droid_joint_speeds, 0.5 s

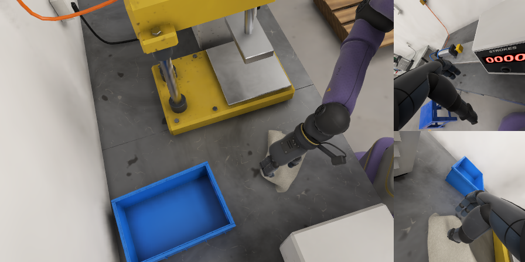R joints -25 23 8 113 -6 -64 55, 299 -445 69, 0 -1 -100, 70 -72 1, 42, tips 17 12 106, 26 69 106, 7 69 106. L joints 32 1 -65 110 -1 -109 65, 353 -42 226, -8 0 -100, -100 0 8, 83, tips 17 11 104, 26 -92 107, 7 -92 107. Torso joints 499. Camera 618 -421 868, -35 -30 -89, -48 87 -11

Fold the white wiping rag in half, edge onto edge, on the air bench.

[0.13, -0.16, 0.00, -0.01, -0.20, -0.22, 0.15, 0.49, 0.000, 0.000, 0.000, 0.000, 0.000, 0.000, 0.000, 0.000, 0.000, 0.00, 0.00, 0.00, 0.00, 0.00, 0.00, 0.00, 0.00, 0.000, 0.000, 0.000, 0.000, 0.000, 0.000, 0.000, 0.000, 0.000, 0.000]
